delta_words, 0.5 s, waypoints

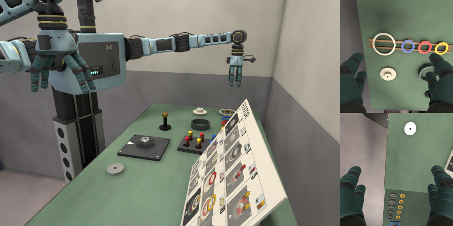R -267 130 539, 0 100 0, 99 0 -11, 112, tips 19 -66 131, 19 66 131, -19 66 131, -19 -66 131. L 339 244 1132, -1 100 0, -19 0 -98, 109, tips 19 62 131, 19 -63 131, -19 -63 131, -19 63 131. Base. Camera 451, 0 35 94, 100 0 0

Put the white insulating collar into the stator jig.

R near 1 tipaway 0t500500500i500500500m500500500r500500500 L left 2 down 95 away 36 ccw 33 close 27t500492500i500510501m500510501r500490501 B500500500
